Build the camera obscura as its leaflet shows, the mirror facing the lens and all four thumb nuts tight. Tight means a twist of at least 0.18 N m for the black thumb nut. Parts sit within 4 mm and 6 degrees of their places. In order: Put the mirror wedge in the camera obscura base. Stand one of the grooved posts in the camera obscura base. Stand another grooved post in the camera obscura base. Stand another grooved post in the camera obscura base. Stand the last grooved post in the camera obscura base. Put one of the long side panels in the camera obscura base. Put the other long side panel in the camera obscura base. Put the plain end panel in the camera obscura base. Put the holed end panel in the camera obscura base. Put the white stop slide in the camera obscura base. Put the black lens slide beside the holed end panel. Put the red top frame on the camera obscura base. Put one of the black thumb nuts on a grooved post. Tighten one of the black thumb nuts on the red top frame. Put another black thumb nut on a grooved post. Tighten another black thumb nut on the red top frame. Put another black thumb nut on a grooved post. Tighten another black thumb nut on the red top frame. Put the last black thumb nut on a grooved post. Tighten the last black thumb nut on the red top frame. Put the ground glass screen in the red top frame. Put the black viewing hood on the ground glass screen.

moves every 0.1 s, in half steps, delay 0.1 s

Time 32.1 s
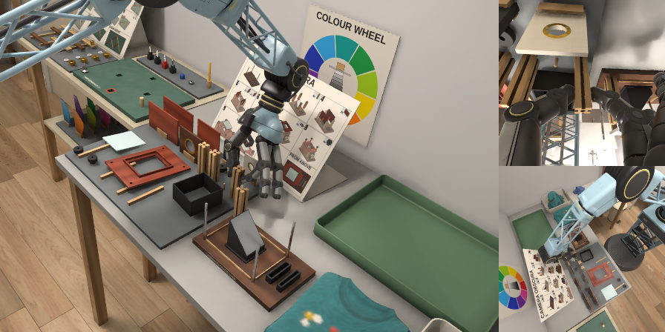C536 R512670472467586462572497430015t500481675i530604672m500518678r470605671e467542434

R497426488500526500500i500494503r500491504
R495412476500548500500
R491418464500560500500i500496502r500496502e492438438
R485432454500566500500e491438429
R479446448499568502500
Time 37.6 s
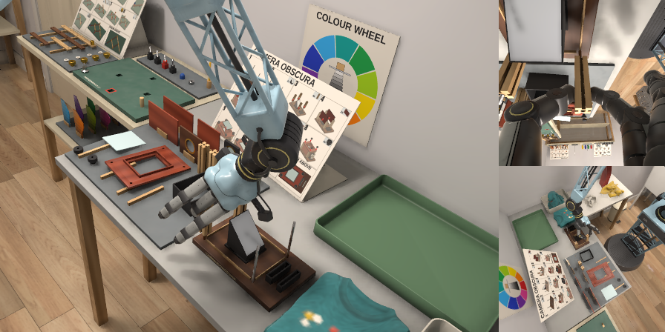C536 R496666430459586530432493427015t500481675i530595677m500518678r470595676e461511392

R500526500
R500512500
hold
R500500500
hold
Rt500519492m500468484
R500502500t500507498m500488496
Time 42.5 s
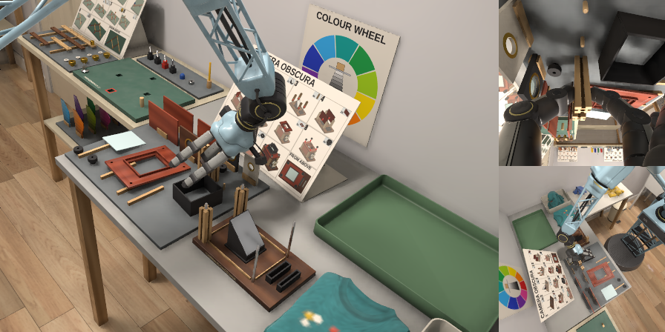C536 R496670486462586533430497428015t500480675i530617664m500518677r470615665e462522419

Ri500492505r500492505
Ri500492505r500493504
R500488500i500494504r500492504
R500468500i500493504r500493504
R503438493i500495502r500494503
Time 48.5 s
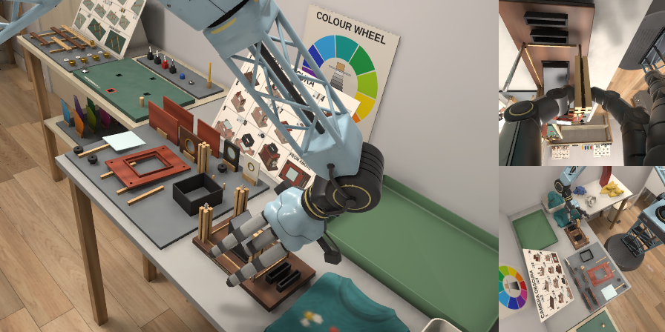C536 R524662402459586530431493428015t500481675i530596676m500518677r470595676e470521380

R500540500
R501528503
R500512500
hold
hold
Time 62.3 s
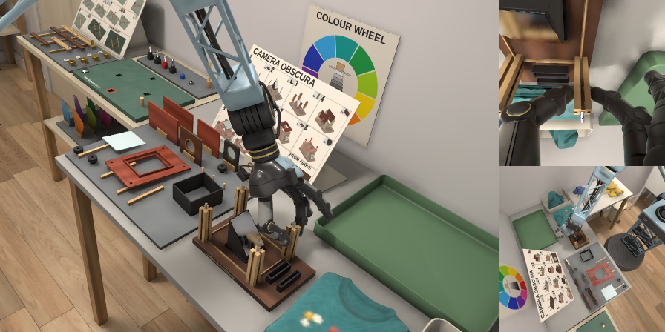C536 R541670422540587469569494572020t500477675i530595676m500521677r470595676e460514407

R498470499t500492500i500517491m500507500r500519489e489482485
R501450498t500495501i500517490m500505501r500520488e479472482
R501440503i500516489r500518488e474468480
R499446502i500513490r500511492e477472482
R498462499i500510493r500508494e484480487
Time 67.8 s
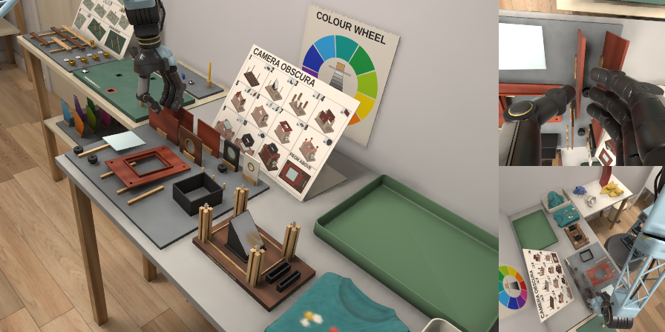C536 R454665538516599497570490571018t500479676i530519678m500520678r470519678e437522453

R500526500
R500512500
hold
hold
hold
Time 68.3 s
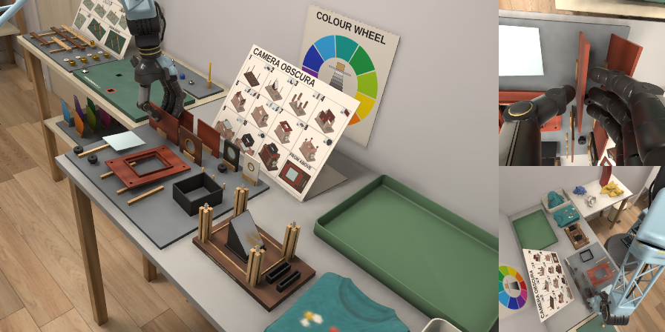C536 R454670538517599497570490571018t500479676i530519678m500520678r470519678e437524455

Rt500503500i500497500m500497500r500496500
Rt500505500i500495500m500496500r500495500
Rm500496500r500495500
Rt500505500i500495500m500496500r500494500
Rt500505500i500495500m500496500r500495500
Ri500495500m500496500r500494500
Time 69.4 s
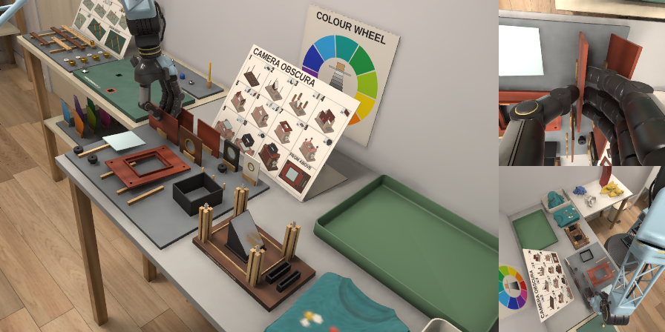C536 R454670538517599497570490571002t500485676i530510678m500510678r470510678e437523454

Rt500523489i500488495m500491495r500487495
Rt500529484i500484493m500486493r500483492
R500488500e506496492
R502468501
R503436499t500527485m500487495
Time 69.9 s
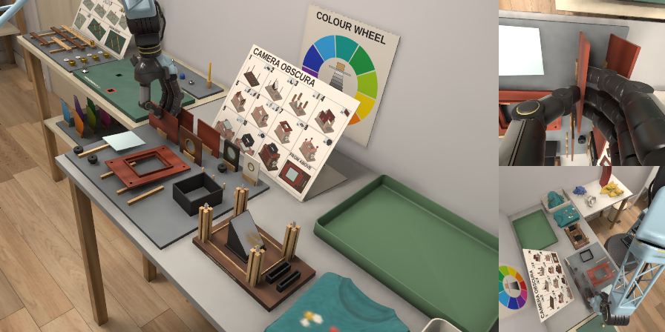C536 R454668538517599497570490571000t500488675i530509678m500509677r470508678e438523454

R503404499
R513392484
R534402456e499444432
R552422429e508448421
R568444407e509454417
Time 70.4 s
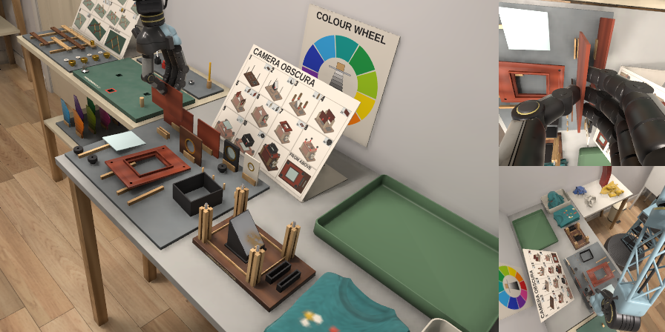C536 R460642530517598498570490571000t500488675i530509678m500509677r470508678e436507437

R574462397498500499500e510460420
R576476393e511466422
R574482392e510470426
R575486391e506474429
R574490392498500499500e507480433
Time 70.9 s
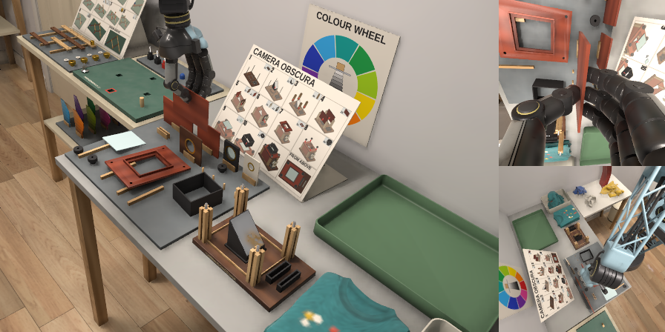C536 R479635504518598497570489571000t500488675i530509678m500509677r470508678e438499420

R574494392496500498500e508486436
R576498393e509488439
R574498392e508490440
R572502392498502499500e510494441
R571506393
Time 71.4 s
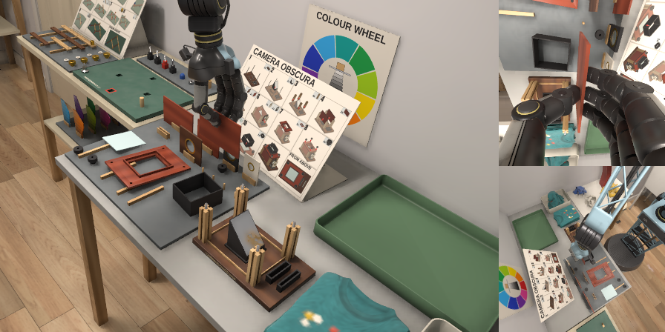C536 R499634475518598496570490571000t500488675i530509678m500509677r470508678e440494402

R573508394496500498500
R576508393
R574510397e521508446
R570514402e523514445
R558520420e522514459
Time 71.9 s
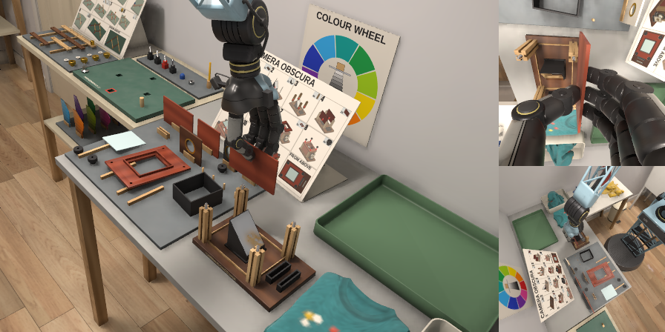C536 R521637444519598495570491571000t500488675i530509678m500509677r470508678e445496384

R539522445e517514475
R521516470e512508488
hold
R501500498
hold
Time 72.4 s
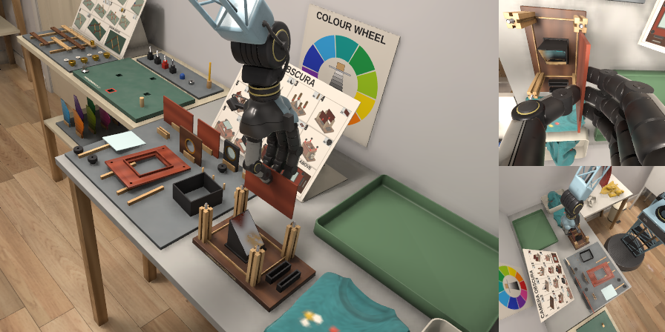C536 R527641436519598494570491571000t500488675i530509678m500509677r470508678e448498380

Rt500526486r500483492
R500502500501500498500
R500506500
R503510499500498500500
R503512499500498500500
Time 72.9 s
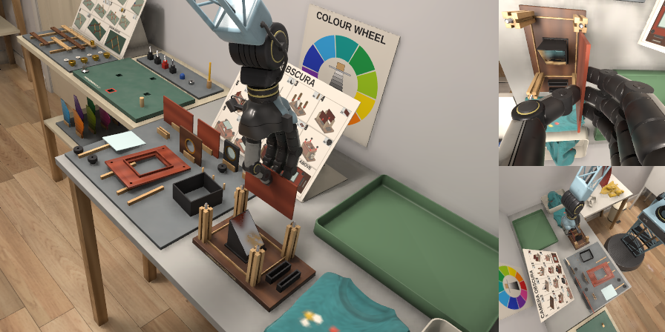C536 R527642436519598495569490572000t500488675i530509678m500509677r470508678e449499381

R501510498
R500506500
R500504500
R502504501
hold
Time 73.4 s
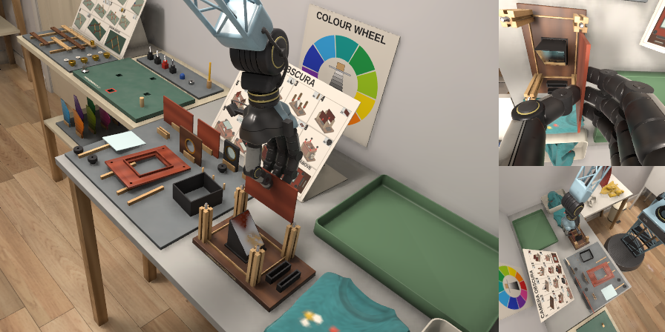C536 R528644436520598495569490572000t500488675i530509678m500509677r470508678e450500381

R502500501
R502502501
R497502501
R496502500
R495502502
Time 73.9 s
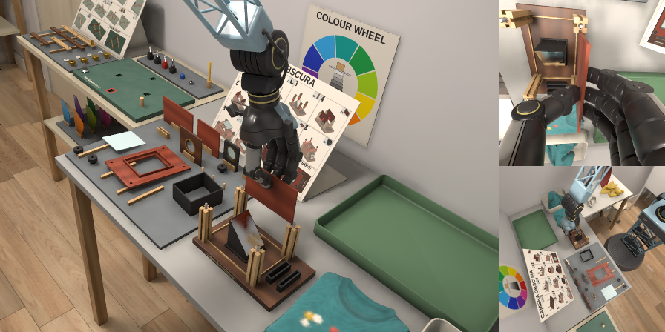C536 R527644436520598495569490572000t500488675i530509678m500509677r470508678e450500381

R497502503500498500500
R499504502
R501504498
R501504498
R501504498502502501500
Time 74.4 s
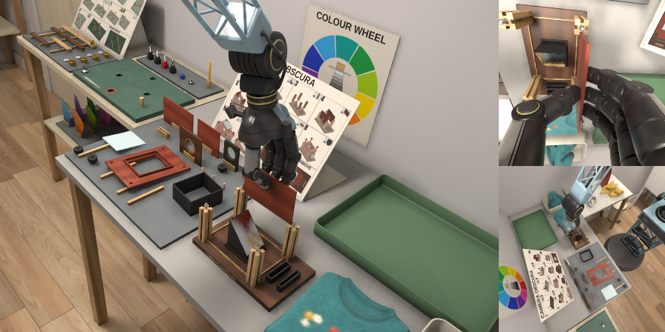C536 R527645436520598495568490572000t500488675i530509678m500509677r470508678e450500382

R502506496
R504508495504500502500
R503510497505498504500
R503508499r500482491
R502504501
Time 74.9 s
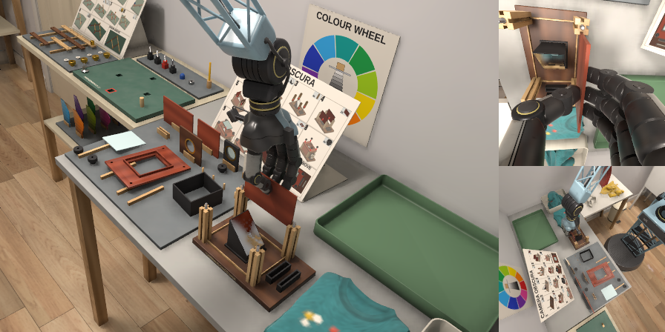C536 R528648436517598498569490572000t500488675i530509678m500509677r470508678e453502379

R500500500
hold
hold
R499516502
R499534502
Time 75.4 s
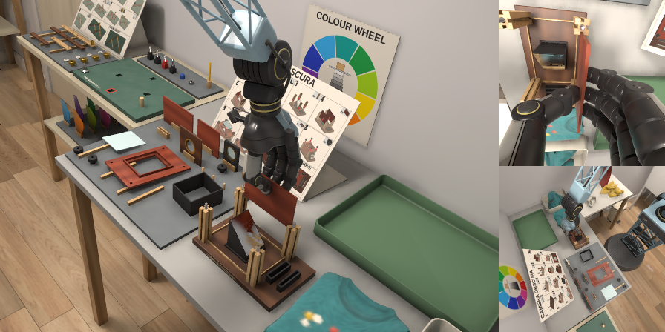C536 R528648436518598498569489572000t500488675i530509678m500509677r470508678e453502379

R500554500
R500564500e533534510
R500560500500502500500e531532509
R501548498e523524512
R497532501e514516513
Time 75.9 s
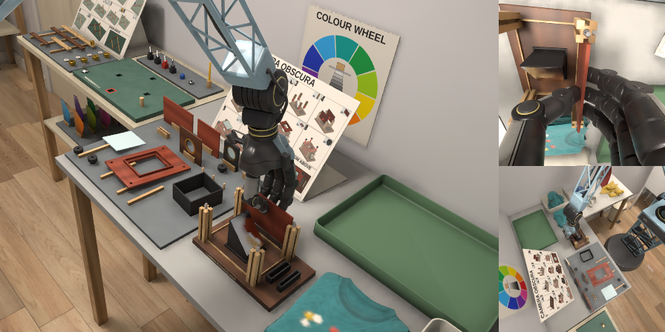C536 R528663436517599498569490571000t500488675i530509678m500509677r470508678e459509382

R497522501e508510508
Re505504504
hold
R500500500
hold
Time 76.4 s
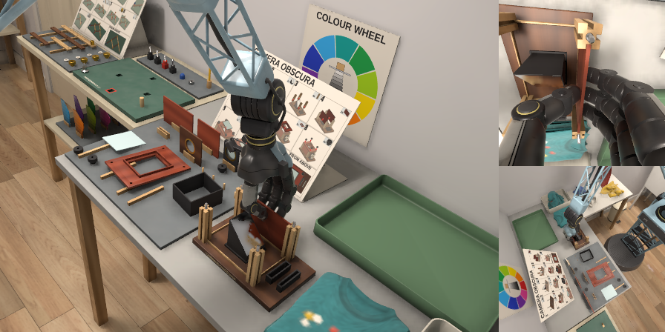C536 R528667436517598498569490571000t500488675i530509678m500509677r470508678e462511384

Rt500520491i500488495m500491496r500486494
Rt500507497i500496499m500497499r500495498
R498502499t500499500i500501500m500501500r500501500
hold
R500504500i500501500m500501500r500501500
R500502500t500499500
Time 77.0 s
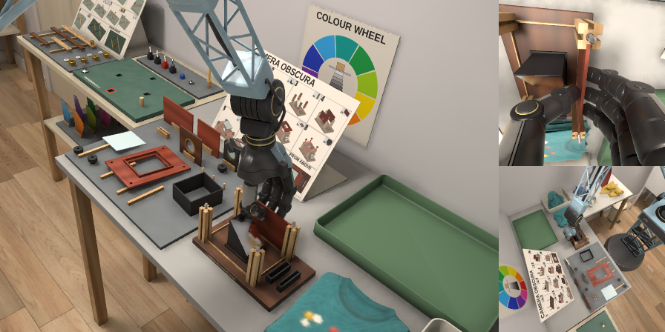C536 R528667436517598498569490571002t500486676i530511678m500511678r470510678e462512384

R500496500t500497500i500503500m500503500r500503500
R500476500t500493500i500508500m500508500r500509500
R498452504t500492499i500509499r500510499
R484430528t500495500i500506500r500507500
R469424558
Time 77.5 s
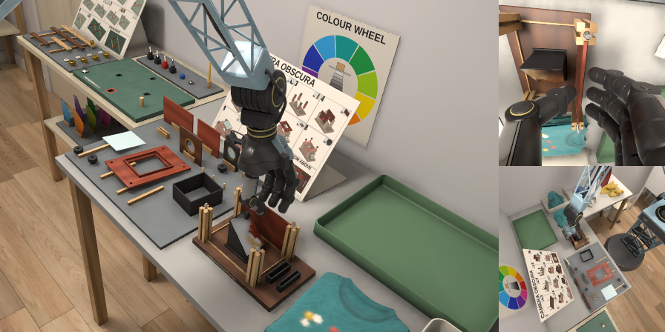C536 R527658438517598498569489571016t500479675i530519678m500518678r470519678e457506383

R452442593
R442466612m500501500e477486555
R436482620
R433490617
R432496619
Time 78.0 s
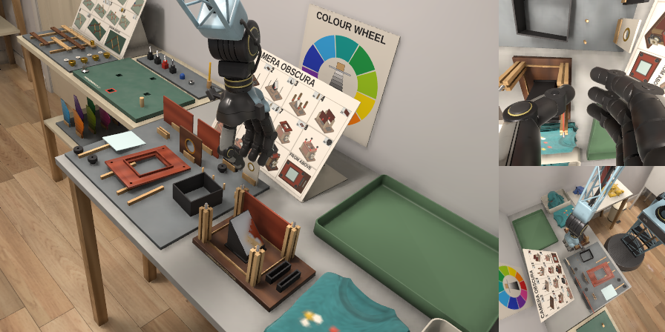C536 R513649463517598498569490571018t500478676i530520678m500519678r470520678e451502394

R434502620e494512571
R432500619e493516569
R431498616e487514571
R432500619e488518575
R435508618e491526579
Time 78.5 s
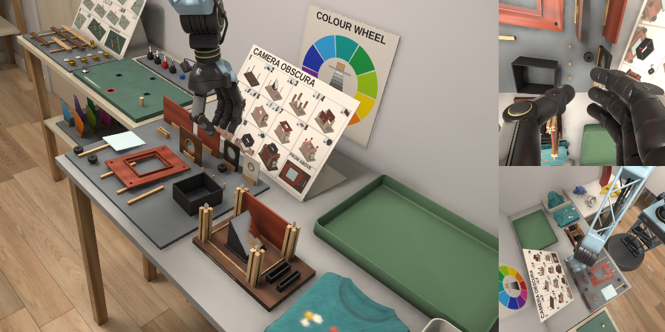C536 R494648495517598497569490571018t500478676i530520678m500519678r470520678e447505414

R435512616500502500500e488532580
R432510614
R430512614
R433516611
R437522608502500501500e485546576
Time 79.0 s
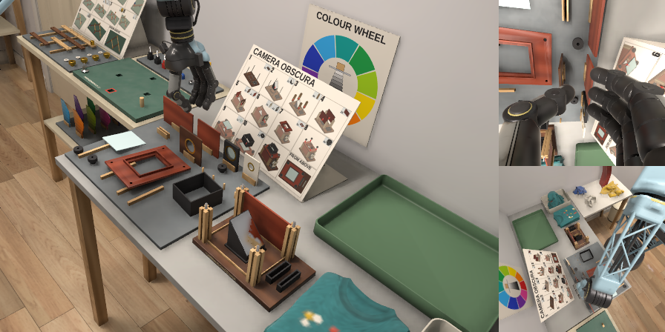C536 R474652530517598496570490571018t500478676i530520678m500519678r470520678e442515441

R442524601e487550571
R458526578e488542558
R474526550e492532540
R488514523
R498504506
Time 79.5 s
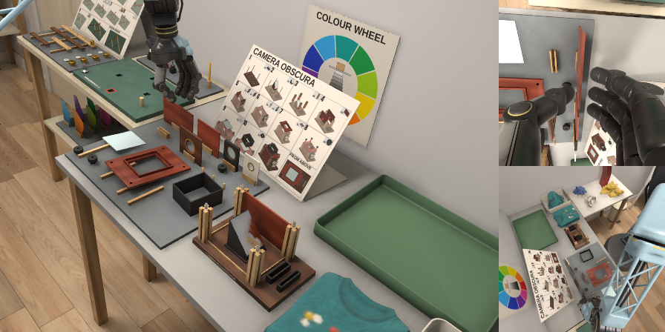C536 R463659548517599496570491570018t500478676i530520678m500519678r470520678e439526455

hold
hold
R499512502
R499526502
R501540503
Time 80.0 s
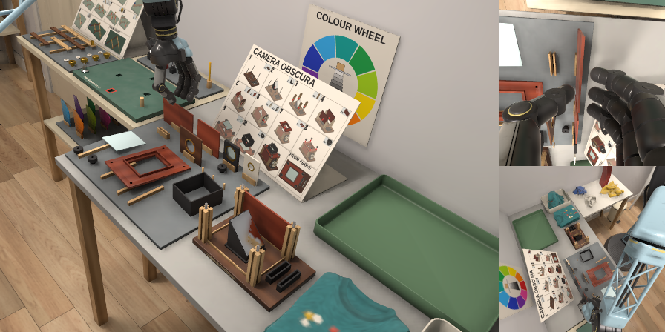C536 R463661548517599497570490571018t500478676i530520678m500519678r470520678e439527455

R502544501
R500540500
R500528500
R498514499
hold
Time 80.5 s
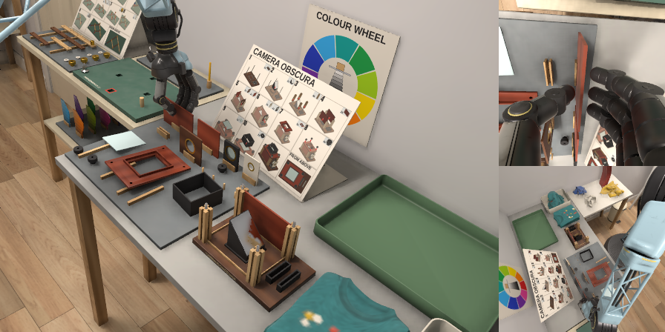C536 R463670548517599497570490571018t500478676i530520678m500519678r470520678e440531458

hold
hold
Rt500503500i500496500m500497500r500497500
Rt500505500i500494500m500496500r500495500
Rm500496500r500495500
Rt500505500i500494500m500496500r500495500
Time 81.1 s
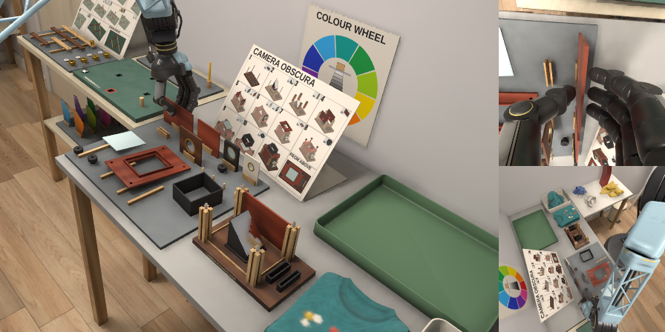C536 R463670548517599497570490571014t500480676i530517678m500517678r470518678e440531459

Rt500505500i500494500m500496500r500495500
Rt500505500i500494500m500496500r500495500
Rt500505500i500495499m500496500r500495500
Rt500499500i500499499m500496500r500495500
Rt500499500m500496500r500499500
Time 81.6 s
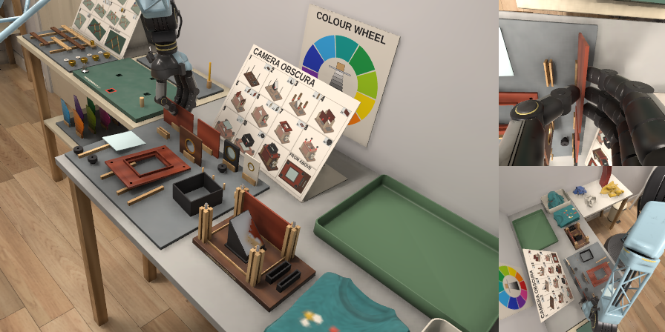C536 R463670548517599497570490571002t500486676i530510679m500511678r470510679e440531459

Rt500502499i500498499m500501500r500499499
Rt500514495i500493498m500496498r500495498
Rt500524489i500488495m500491496r500489495
Rt500529484i500484493m500486494r500484493
R500488500i500483493
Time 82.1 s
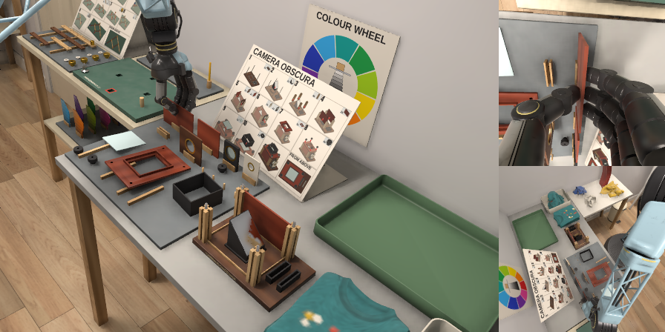C536 R463670548517599497570490571000t500488676i530509678m500510678r470510678e440531459

R501468498t500527485m500486494
R503438493500510500500i500483492e497468477
R507406483500532500500e487452469
R516396463500550500500e480438461
R522404438499560502500
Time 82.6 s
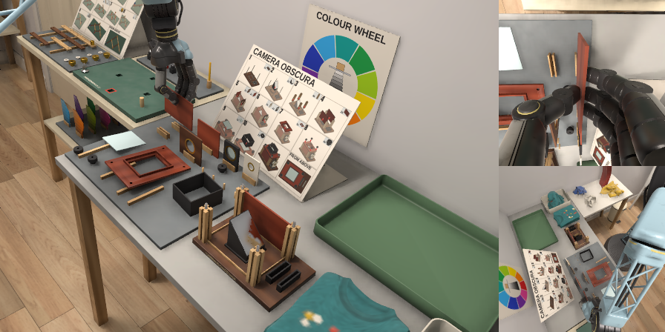C536 R464654546516599495580489559000t500488675i530508678m500509677r470509678e437521452

R528424419497564501500
R530440409497566501500
R530452404497568501500
R533460403497568501500e493458449
R536470405497566501500e497466451
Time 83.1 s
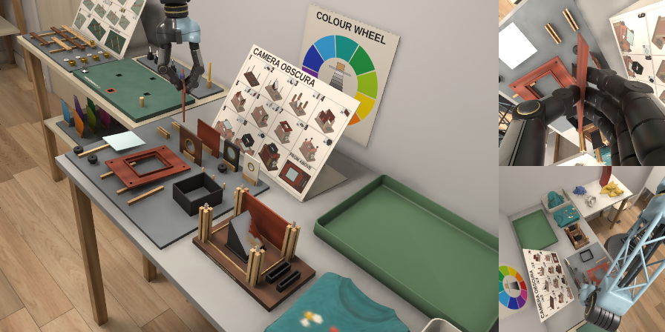C536 R472637523510599487599490502000t500488675i530508678m500509677r470509678e433505438

R535476406497566501500e496472457
R535482408497566501500e496474459
R534484406497568501500e498476460
R533488407497568501500
R532488409499566502500
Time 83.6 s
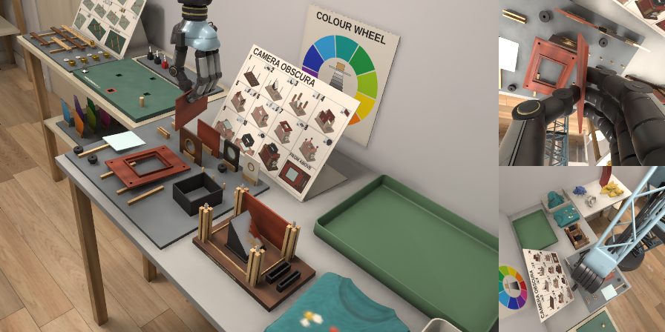C536 R480631500501598483585490449000t500488675i530508678m500509677r470509678e432499428

R532490409499566502500
R534492406497566501500
R534496406497566501500
R533498407499566502500e505488458
R533500407499564502500e507488457
